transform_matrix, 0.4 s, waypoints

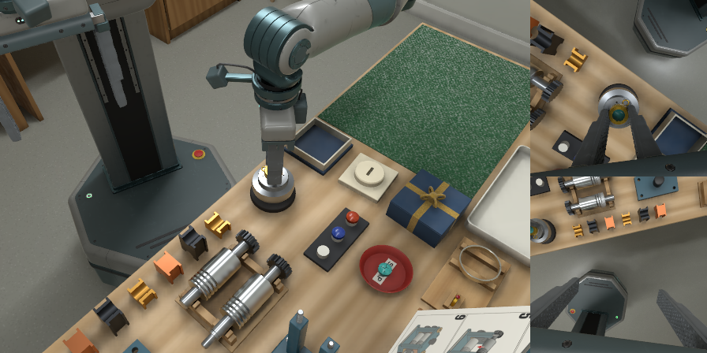R 505 -131 268, 0 0 -100, 0 -100 0, 128. L 581 141 77, -1 0 -100, -91 42 0, 31. Base. Camera 1026 -111 698, -55 29 -78, 47 88 0
right matrix: 1.000 0.000 -0.001 0.505 0.000 -1.000 0.000 -0.131 -0.001 0.000 -1.000 0.268; gripper: 0.128
left matrix: -0.424 -0.906 -0.007 0.581 -0.906 0.424 -0.003 0.141 0.005 0.005 -1.000 0.077; gripper: 0.031
base: 0.000 0.000 0.000

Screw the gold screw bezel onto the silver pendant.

right matrix: 1.000 0.000 -0.001 0.506 0.000 -1.000 0.000 -0.130 -0.001 0.000 -1.000 0.268
left matrix: -0.992 -0.128 -0.001 0.581 -0.128 0.992 -0.006 0.142 0.002 -0.006 -1.000 0.076; gripper: 0.000
